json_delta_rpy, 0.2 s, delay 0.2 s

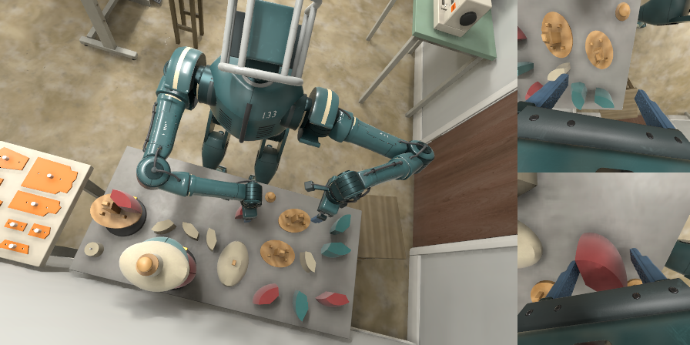R 316 81 798, 0 0 -100, -94 -33 0, 83. L 281 309 993, 0 0 -100, -98 19 0, 110. Base. Camera 567 34 1835, -37 5 -93, -23 96 15

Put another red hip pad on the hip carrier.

{"right": {"position": {"x": 0.0, "y": 0.0, "z": -0.4}, "grip": 0.39}}
